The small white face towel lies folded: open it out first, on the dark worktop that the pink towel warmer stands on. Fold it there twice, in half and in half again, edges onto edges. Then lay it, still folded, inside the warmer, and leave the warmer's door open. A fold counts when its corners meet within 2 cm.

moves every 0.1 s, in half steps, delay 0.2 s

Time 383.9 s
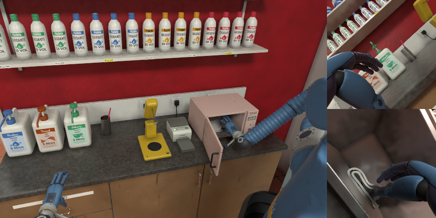C530 R614727588491560579467423555033t521550645i523586642m506611642r489621636e708621523 L394721446495565576504576436116t515527639i523389642m506389642r490388637e485714310

hold
Ri501495500
Ri502496501
hold
Ri501497501
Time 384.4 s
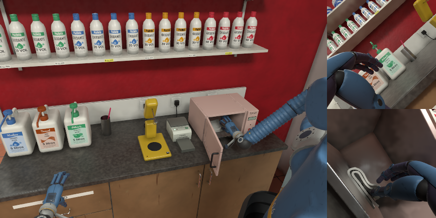C530 R614727588491560579467423555032t521550645i524584643m506611642r489621636e708621523 L394721446495565576504576436116t515527639i523389642m506389642r490388637e485714310

Ri500496500
Ri500495500
Ri500495500
Ri500496500
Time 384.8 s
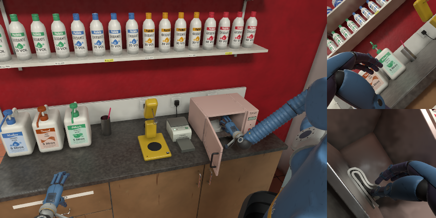C530 R614727588491560579467423555030t521550645i525579643m506611642r489621636e708621523 L394721446495565576504576436116t515527639i523389642m506389642r490388637e485714310

Ri499496500
Ri499496500
Ri499496500
Ri500496500
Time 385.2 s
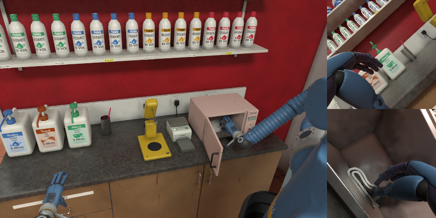C530 R614727588491560579467423555027t521550645i525573643m506611642r489621636e708621523 L394721446495565576504576436116t515527639i523389642m506389642r490388637e485714310

Ri500495500
hold
Ri499495499
Ri499495499
